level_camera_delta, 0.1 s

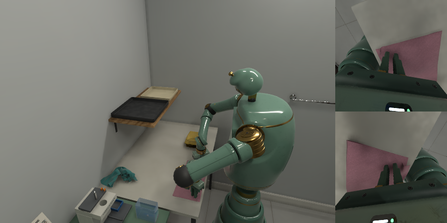R 203 991 1162, 2 100 0, 98 -2 21, 12. L 126 989 902, 1 100 -2, -67 2 74, 12. Base. Camera 1010, -1 43 90, 100 3 0

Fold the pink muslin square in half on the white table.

R501500501 L501502498500501500500 B500500500
